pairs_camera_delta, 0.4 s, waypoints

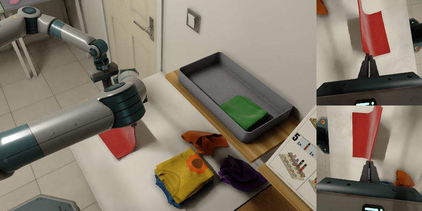R -111 77 1223, 0 69 73, 84 -39 37, 4. L -234 -40 1377, 13 82 56, -86 38 -35, 5. Base. Camera 1115, 0 -69 -73

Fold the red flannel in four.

R: position x=+34 y=+8 z=+41 rotation rx=+1.0 ry=+1.1 rz=-1.1 grip=+2 | L: position x=+35 y=+8 z=+42 rotation rx=+1.0 ry=+1.2 rz=-1.0 grip=+2 | base forward=+0 left=+0 turn_left=+0.0
